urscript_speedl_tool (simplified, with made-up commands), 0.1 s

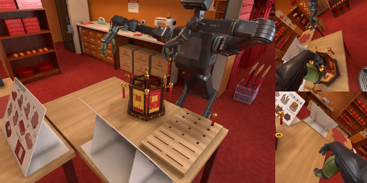R -194 361 1151, 0 100 -2, -69 -1 -72, 53, tips 15 13 124, 24 80 125, 6 81 125, -10 41 66, -22 39 60. L 189 338 975, -2 100 2, 97 2 -23, 15, tips 16 -33 124, 24 -62 125, 6 -62 125, -10 -42 56, -22 -42 51. Base. Camera 626, 0 50 87, 100 0 0

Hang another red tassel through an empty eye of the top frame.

right: speedl(in_tool([0.000, 0.000, 0.000, 0.00, 0.00, 0.00]), a=5)
right: rq_move(115)
right: set_thumb([0.000, 0.000, 0.000])
right: set_index([0.000, 0.000, 0.000])
right: set_middle([0.000, 0.000, 0.000])
right: set_ring([0.000, 0.000, 0.000])
right: set_little([0.000, 0.000, 0.000])
left: speedl(in_tool([0.001, 0.000, 0.003, 0.00, 0.00, 0.00]), a=5)
left: rq_move(254)
left: set_thumb([0.000, 0.000, 0.000])
left: set_index([0.000, 0.000, 0.000])
left: set_middle([0.000, 0.000, 0.000])
left: set_ring([0.000, 0.000, 0.000])
left: set_little([0.000, 0.000, 0.000])
set_base([0.000, 0.000, 0.00])
